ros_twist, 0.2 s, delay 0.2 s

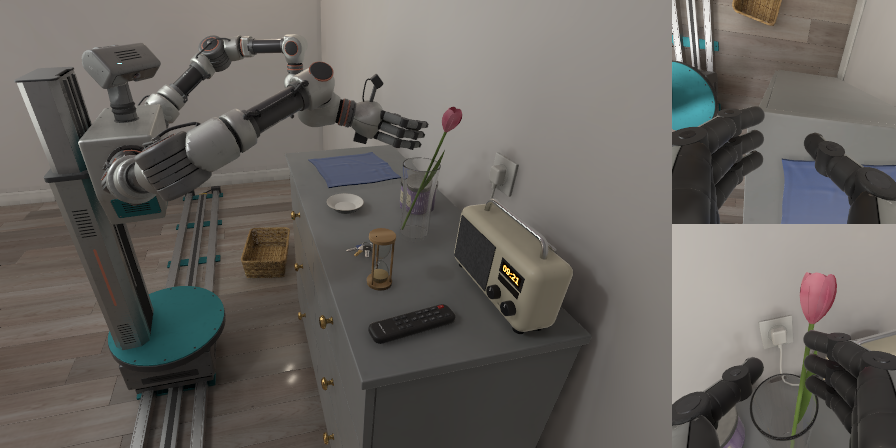R 732 -511 1105, 92 -32 -23, -33 -94 0, 35, tips 0 -28 145, 23 26 146, 0 26 147, -23 26 146. L 613 227 971, 0 0 -100, 100 -1 0, 35, tips 0 27 145, 23 -26 146, 0 -26 146, -23 -26 146. Base. Camera 303 -1292 1375, 25 82 -51, 96 -29 0

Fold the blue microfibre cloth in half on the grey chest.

right_twist: {linear: {x: -0.042, y: 0.147, z: -0.038}, angular: {x: 0.63, y: 0.42, z: -0.53}}
right_gripper: {position: 0.035}
right_thumb: {thumb_x: 0.000, thumb_y: 0.000, thumb_z: 0.000}
right_index: {index_x: 0.000, index_y: 0.000, index_z: 0.000}
right_middle: {middle_x: 0.000, middle_y: 0.000, middle_z: 0.000}
right_ring: {ring_x: 0.000, ring_y: 0.000, ring_z: 0.000}
left_twist: {linear: {x: 0.008, y: -0.068, z: -0.014}, angular: {x: 0.00, y: 0.00, z: 0.00}}
left_gripper: {position: 0.036}
left_thumb: {thumb_x: 0.000, thumb_y: 0.000, thumb_z: 0.000}
left_index: {index_x: 0.000, index_y: 0.000, index_z: 0.000}
left_middle: {middle_x: 0.000, middle_y: 0.000, middle_z: 0.000}
left_ring: {ring_x: 0.000, ring_y: 0.000, ring_z: 0.000}
cmd_vel: {linear: {x: 0.000, y: 0.000}, angular: {z: 0.00}}
